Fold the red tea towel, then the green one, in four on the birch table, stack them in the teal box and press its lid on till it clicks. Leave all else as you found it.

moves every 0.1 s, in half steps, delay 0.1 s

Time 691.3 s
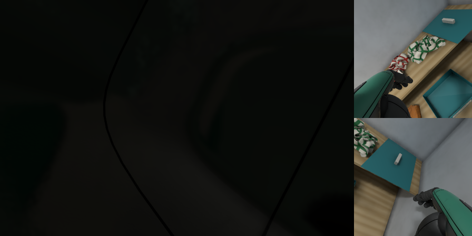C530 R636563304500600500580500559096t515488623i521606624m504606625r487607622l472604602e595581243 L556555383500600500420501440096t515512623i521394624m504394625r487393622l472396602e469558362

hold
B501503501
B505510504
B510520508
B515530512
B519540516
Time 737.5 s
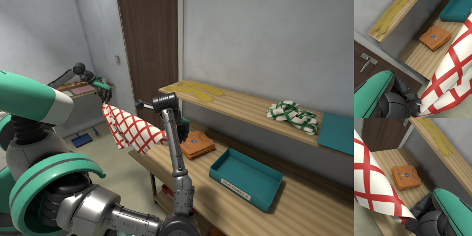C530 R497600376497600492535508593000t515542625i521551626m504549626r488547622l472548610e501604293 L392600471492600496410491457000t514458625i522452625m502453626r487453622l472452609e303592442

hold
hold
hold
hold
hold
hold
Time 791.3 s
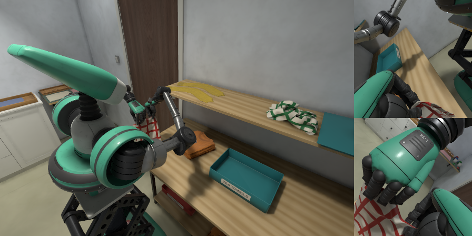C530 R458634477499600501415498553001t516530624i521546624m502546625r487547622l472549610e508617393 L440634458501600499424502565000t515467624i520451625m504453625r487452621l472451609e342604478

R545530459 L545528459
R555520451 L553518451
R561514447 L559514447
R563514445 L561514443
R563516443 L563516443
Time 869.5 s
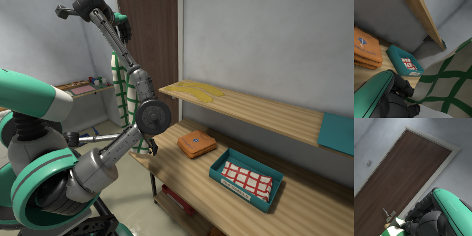C530 R444514425502582558503442582000t515538625i522550626m504549626r488547621l472549609e484556347 L463656422538513408408500461012t516466624i521438626m503439626r487437622l471435610e340648436

Ll501496499
Lm501496500
Lt500502500
hold
hold
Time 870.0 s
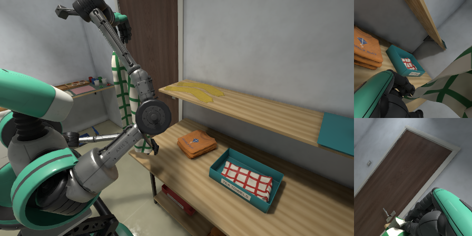C530 R444514425502582558503442582000t515538625i522550626m504549626r488547621l472549609e484556347 L463656422538512409408500461024t515472625i521433626m504433626r488433622l472431609e340648436

hold
hold
hold
hold
hold
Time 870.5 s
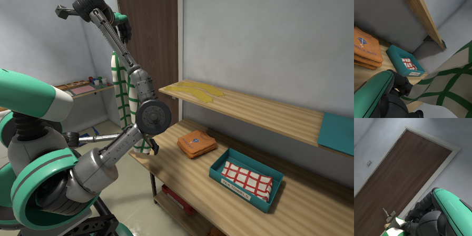C530 R444514425502582558503442582000t515538625i522550626m504549626r488547621l472549609e484556347 L463656422538512408408500461024t515473625i521433626m504433626r488433622l472431609e340648436

L500498502
L498498504
L498496506
L496494508
L496492510
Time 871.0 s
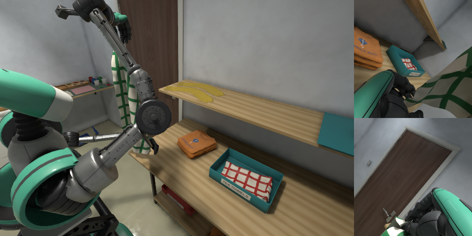C530 R444514425502582558503442582000t515538625i522550626m504549626r488547621l472549609e484556347 L462655423538512408408500461024t515473625i521433626m504433626r488433622l472431609e340648437

L494492510
L494492510
L496494508
hold
hold
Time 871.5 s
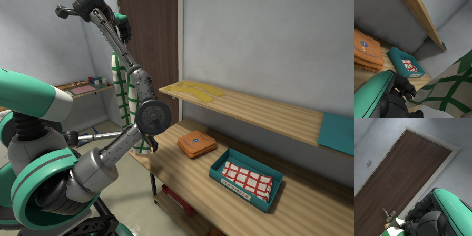C530 R444514425502582558503442582000t515538625i522550626m504549626r488547621l472549609e484556347 L461654425538513409408500461024t515473625i521433626m504433626r488433622l472431609e339647438

L500500500
hold
hold
hold
hold
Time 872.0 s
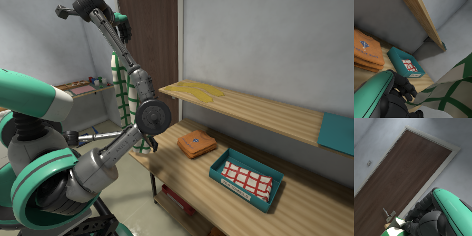C530 R444514425502582558503442582000t515538625i522550626m504549626r488547621l472549609e484556347 L461654425538512409408500461024t515473625i521433626m504433626r488433622l472431609e339647438

hold
hold
hold
hold
hold
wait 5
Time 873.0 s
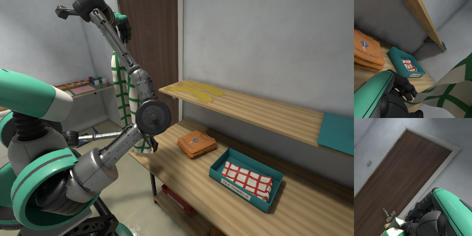C530 R444514425502582558503442582000t515538625i522550626m504549626r488547621l472549609e484556347 L461654425538512408408500461024t515473625i521433626m504433626r488433622l472431609e339647438

hold
hold
hold
hold
hold
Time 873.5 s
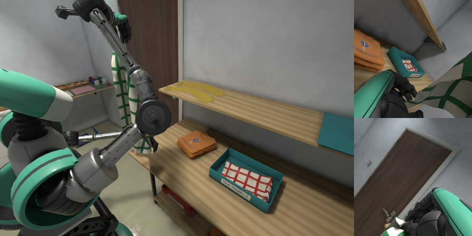C530 R444514425502582558503442582000t515538625i522550626m504549626r488547621l472549609e484556347 L461654425538512409408500461024t515473625i521433626m504433626r488433622l472431609e339647438

hold
hold
hold
hold
hold
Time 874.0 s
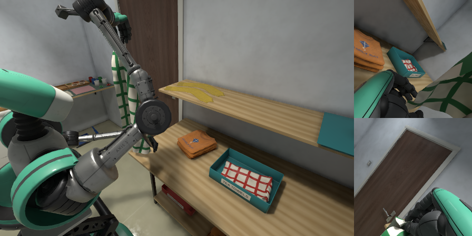C530 R444514425502582558503442582000t515538625i522550626m504549626r488547621l472549609e484556347 L461654425538512409408500461024t515473625i521433626m504433626r488433622l472431609e339647438

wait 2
L498498502t500494500i500506500m500506500r500506500l500505500
L498496506
L496494508t500494500i500506500m500506500r500506500l500505500
L496494510t500494500i500506500m500506500r500506500l500505500
L496494508t500495500i500506500m500506500r500506500l500505500
L498496508t500494500i500506500m500506500r500506500l500505500
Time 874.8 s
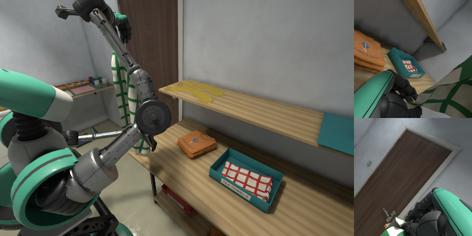C530 R444514425502582558503442582000t515538625i522550626m504549626r488547621l472549609e484556347 L460653427538513408408500461006t515464625i521443626m504443626r488443622l472439609e338646438

Lt500494499i500507499m500506499r500506500l500505500
Lt500494499i500507499m500506499r500506500l500505500
Lt500494500i500506499m500506500r500506499l501505500
Lt500495500i500507499m500505500r500505499l501505500
Lt500492497i500505498m500502499l500506500
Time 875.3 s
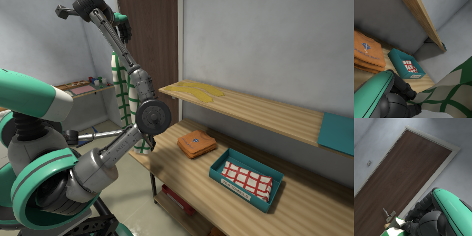C530 R444514425502582558503442582000t515538625i522550626m504549626r488547621l472549609e484556347 L460652428538513409408500461000t515462626i521447626m504450627r488452621l473447609e338646438

Lt501482493i499511496m500505497
Lt502472489i498514494m501507496l500503500
Lt503470488i498514494
Lm501506497
hold
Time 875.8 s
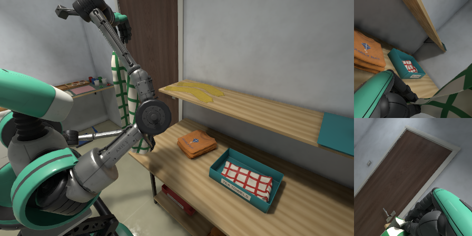C530 R444514425502582558503442582000t515538625i522550626m504549626r488547621l472549609e484556347 L460652428538512408408500461000t514460625i524452625m505451625r488453621l472451609e338646438

Li495511495
hold
hold
Li500514494
hold
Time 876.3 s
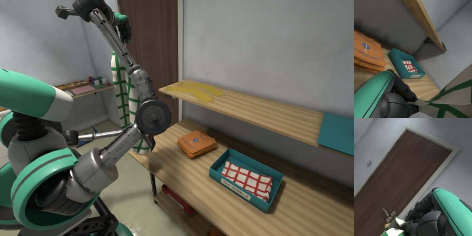C530 R444514425502582558503442582000t515538625i522550626m504549626r488547621l472549609e484556347 L460652428538512408408500461000t511458625i519450626m504450626r488453621l472451609e338646438

hold
hold
R508504496498502500500 L492496506504500502500
R518510492496504500500 L482494516508500504500
R534520486494506502500 L470492530514500506500
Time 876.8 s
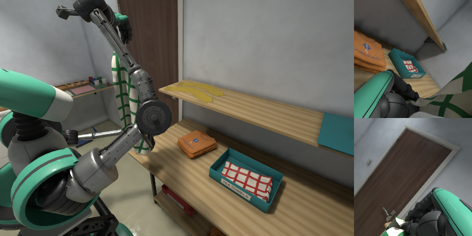C530 R446515424503583556505444582000t515538625i522550626m504549626r488547621l472549609e484557346 L458652429538516409408500461000t513458625i524450626m504449626r488453621l472451609e337645440

R548530481492510502500 L459490541522500508500
R560540475490512502500 L449486551528500512500e456448533
R568544471490514502500 L443486557532500514500e452440533
R572546471488516502500 L439486561534500514500e452440527
R574546471488516502500 L439484561534500514500
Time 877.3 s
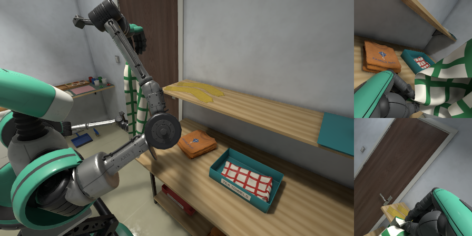C530 R463526417507587549516451586000t515538625i522550626m504549626r488547621l472549609e492564338 L445650444536543417408500461000t513457625i524450626m504449626r488453621l472451609e325631447

R572546471488516502500 L439484561532500514500
R572544471488516502500 L439486559532500514500
R570546469486516502500 L439482555534500514500
R566550467486514502500e519526452 L439474551532500514500
R555554461486510504500 L439464543532500514500
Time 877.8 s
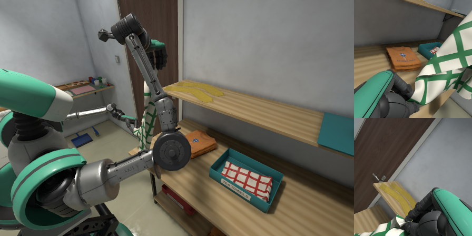C530 R482539409512592537529461587000t515538625i522550626m504550626r488547621l472549609e498572327 L428646460529570434409500459000t513457625i524450626m504449626r488453621l472451609e314617450

R545558457484506504500 L440454533530500514500
R535562450482504506500 L442440523530502512500
R529566446482502506500 L442430517528502512500
R525568446482500506500 L444426513528502514500
R523570446480500506500 L446426509528500514500
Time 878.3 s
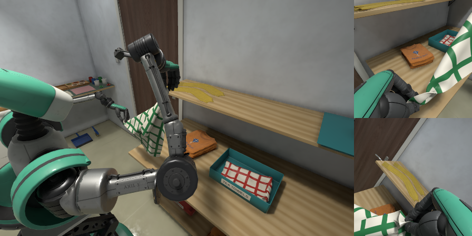C530 R491557395508597523534476591000t515538625i522550626m504550626r488547621l472549609e501582314 L412631467519588457409500460000t513457624i524450626m504449626r488453621l472451609e303599447

R519574450480500508500 L450430507526500514500
R517576458480500508500 L456434507524502514500
R512580466482500506500 L464438506524500516500
R508584470482500506500 L468440502522500516500
R506588472482500506500 L472440500522500518500
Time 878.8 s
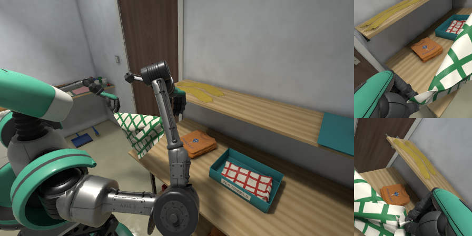C530 R495579383502600506535494594000t515538625i522550626m504550626r488547621l472549609e500591299 L400614470507597479409497459000t513457624i524449626m504449626r488453621l472451609e298590444

R506588476484500506500 L476442500522500518500
R506578478486500506500e485510452 L480450500520500516500
R504566482486500506500e487502460 L482458500516500514500
R504546486490500504500e490502474 L486470500510500510500t504476490
R502530490494500502500 L490480500508500506500
